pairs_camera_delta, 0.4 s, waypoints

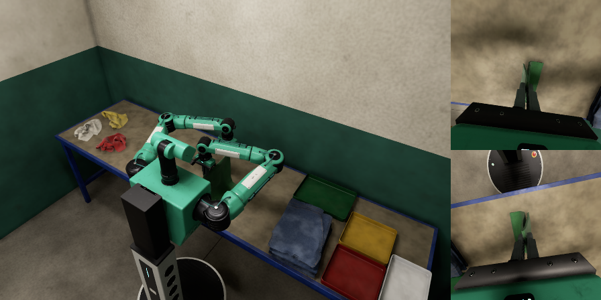R -111 135 1765, 0 78 63, -82 -36 45, 7. L 13 23 1902, 0 78 63, 82 36 -45, 4. Base. Camera 1470, 0 -78 -63

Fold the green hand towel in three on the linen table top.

R: position x=+42 y=-11 z=-45 rotation rx=-0.2 ry=+0.1 rz=-0.1 grip=+1 | L: position x=+42 y=-11 z=-46 rotation rx=+0.1 ry=+0.0 rz=+0.0 grip=-4 | base forward=+0 left=+0 turn_left=+0.0
